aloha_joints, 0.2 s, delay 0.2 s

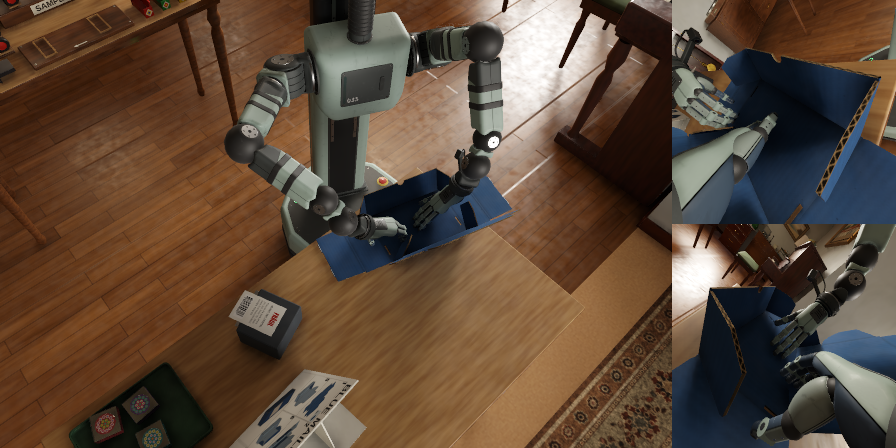R joints 105 35 61 92 23 -34 -107, 498 -54 812, 0 18 -98, -2 98 18, 62, tips 13 2 105, 18 77 105, 4 77 105, -10 78 101. L joints 137 -1 0 108 -23 -24 -74, 453 134 796, -1 27 -96, -9 96 27, 25, tips 47 -87 62, 22 -121 81, 4 -129 85, -14 -122 82. Torso joints 605. Base. Camera 1161 -399 2017, -52 16 -84, 28 96 1
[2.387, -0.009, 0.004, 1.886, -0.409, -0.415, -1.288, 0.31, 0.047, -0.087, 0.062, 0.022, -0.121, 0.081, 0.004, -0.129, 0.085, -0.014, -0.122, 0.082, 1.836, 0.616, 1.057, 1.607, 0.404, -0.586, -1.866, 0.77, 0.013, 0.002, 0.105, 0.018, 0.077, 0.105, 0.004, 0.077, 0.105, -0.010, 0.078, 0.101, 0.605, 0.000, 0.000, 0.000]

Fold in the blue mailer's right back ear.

[2.377, -0.031, 0.002, 1.878, -0.388, -0.422, -1.277, 0.13, 0.047, -0.087, 0.062, 0.022, -0.121, 0.081, 0.004, -0.117, 0.097, -0.014, -0.122, 0.082, 1.889, 0.690, 0.988, 1.610, 0.426, -0.674, -1.944, 0.77, 0.013, 0.002, 0.105, 0.018, 0.077, 0.105, 0.003, 0.076, 0.106, -0.011, 0.077, 0.102, 0.604, 0.000, 0.000, 0.000]
